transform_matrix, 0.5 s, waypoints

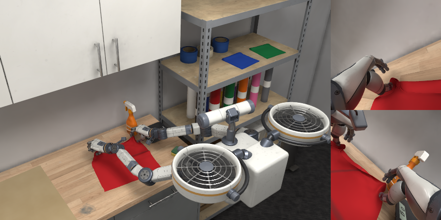R 635 203 945, 52 20 -83, 77 30 56, 37, tips 15 21 124, 24 72 125, 6 73 125, -10 41 66, -21 40 58. L 668 469 950, 51 22 -83, -75 -35 -55, 37, tips 15 -21 124, 24 -72 125, 6 -73 125, -10 -41 64, -22 -39 60. Camera -921 1076 2326, 68 -48 -55, -58 -81 0
right matrix: -0.363 0.773 0.521 0.635 0.932 0.302 0.201 0.203 -0.002 0.559 -0.829 0.945; gripper: 0.037; thumb: 0.015 0.021 0.124; index: 0.024 0.072 0.125; middle: 0.006 0.073 0.125; ring: -0.010 0.041 0.066; little: -0.021 0.040 0.058
left matrix: 0.418 -0.754 0.506 0.668 -0.908 -0.354 0.223 0.469 0.011 -0.553 -0.833 0.950; gripper: 0.037; thumb: 0.015 -0.021 0.124; index: 0.024 -0.072 0.125; middle: 0.006 -0.073 0.125; ring: -0.010 -0.041 0.064; little: -0.022 -0.039 0.060

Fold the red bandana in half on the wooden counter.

right matrix: -0.248 0.804 0.541 0.645 0.969 0.206 0.137 0.179 -0.001 0.558 -0.830 0.963; middle: 0.006 0.074 0.125; little: -0.021 0.039 0.058
left matrix: 0.461 -0.725 0.511 0.690 -0.887 -0.385 0.254 0.507 0.013 -0.571 -0.821 0.967; index: 0.023 -0.073 0.125; ring: -0.010 -0.041 0.065; little: -0.021 -0.039 0.060
